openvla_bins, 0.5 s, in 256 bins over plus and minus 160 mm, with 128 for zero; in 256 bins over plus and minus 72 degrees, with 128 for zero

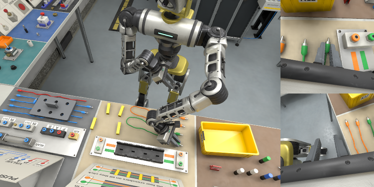R 167 -51 926, 66 58 47, -28 78 -56, 34. L 190 253 883, 63 66 41, -43 73 -53, 12. Base. Camera 877, 2 -58 -81

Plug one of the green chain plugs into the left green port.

130 161 114 128 128 128 79 124 116 93 128 129 131 0 128 128 128
